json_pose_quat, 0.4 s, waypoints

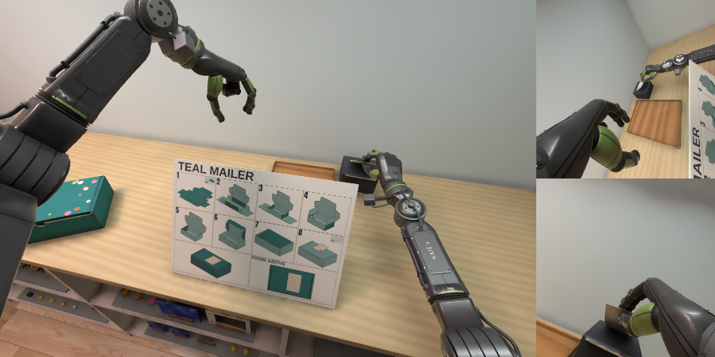R 708 -313 985, 84 20 -51, 54 -15 83, 0, tips 16 43 123, 23 54 125, 6 54 124, -10 43 56, -22 42 51. L 614 76 1204, 4 -7 -100, -50 86 -8, 51, tips 15 -14 124, 23 -79 125, 6 -79 125, -10 -40 66, -22 -39 60. Base. Head 0 41. Camera 109 -1 1447, 75 0 -66, 0 -100 0
{"right": {"position": [0.708, -0.313, 0.985], "rotation": [0.250, 0.625, 0.602, 0.429], "gripper": 0.000, "thumb": [0.016, 0.043, 0.123], "index": [0.023, 0.054, 0.125], "middle": [0.006, 0.054, 0.124], "ring": [-0.010, 0.043, 0.056], "little": [-0.022, 0.042, 0.051]}, "left": {"position": [0.614, 0.076, 1.204], "rotation": [0.011, -0.257, 0.965, -0.040], "gripper": 0.051, "thumb": [0.015, -0.014, 0.124], "index": [0.023, -0.079, 0.125], "middle": [0.006, -0.079, 0.125], "ring": [-0.010, -0.040, 0.066], "little": [-0.022, -0.039, 0.060]}, "base": [0.000, 0.000, 0.000], "head": [-0.001, 0.720]}

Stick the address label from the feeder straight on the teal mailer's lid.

{"right": {"position": [0.709, -0.313, 0.990], "rotation": [0.246, 0.624, 0.605, 0.428], "thumb": [0.016, 0.050, 0.120], "index": [0.022, 0.050, 0.123], "middle": [0.006, 0.050, 0.122], "ring": [-0.010, 0.043, 0.055], "little": [-0.021, 0.041, 0.051]}, "left": {"position": [0.615, 0.076, 1.204], "gripper": 0.050, "thumb": [0.015, -0.015, 0.125], "index": [0.023, -0.080, 0.125], "middle": [0.006, -0.080, 0.125], "little": [-0.022, -0.039, 0.059]}, "head": [0.002, 0.720]}
